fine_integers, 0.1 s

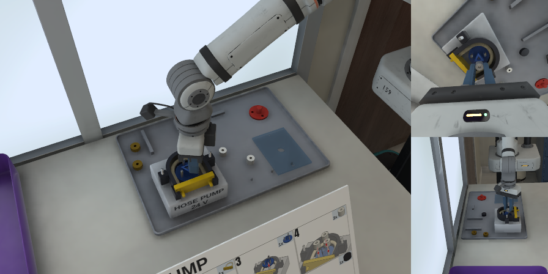R 732 -14 93, 0 0 -100, -50 -87 0, 18. Camera 926 492 794, -26 -60 -75, -91 41 -1
73193,-1413,9296,30324,-8113,1,1807

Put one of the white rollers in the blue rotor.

73167,-1390,8766,30324,-8113,3,1219
